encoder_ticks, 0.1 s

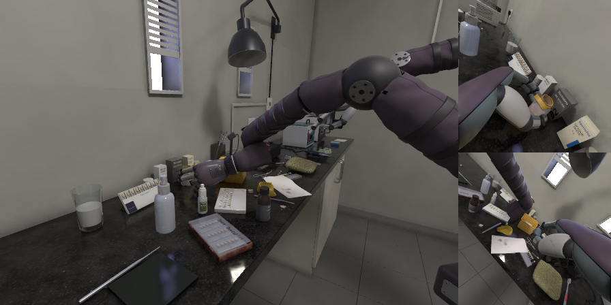R joints -60 36 -13 83 20 30 -31, 505 288 931, 8 23 -97, 41 88 24, 0, tips 35 93 106, 29 119 140, 5 30 70, -8 29 63, -21 30 58. L joints 40 33 8 78 67 -51 9, 590 763 798, 71 57 -42, 63 -78 0, 31, tips 15 -13 140, 25 -59 142, 7 -59 141, -9 -36 58, -23 -35 52. Torso joints 305. Camera -154 770 1055, 95 -19 -23, -19 -98 2
1364,2462,1897,2988,2280,2386,1693,0,35,93,106,29,119,140,5,30,70,-8,29,63,-21,30,58,2508,2426,2143,2941,2805,1468,2145,31,15,-13,140,25,-59,142,7,-59,141,-9,-36,58,-23,-35,52,305

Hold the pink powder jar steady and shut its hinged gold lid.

1364,2462,1898,2988,2280,2386,1693,0,35,90,105,29,117,140,5,31,68,-9,30,61,-21,30,56,2507,2410,2145,2943,2818,1469,2129,15,17,-42,133,21,-44,136,6,-45,135,-9,-36,58,-23,-35,52,305
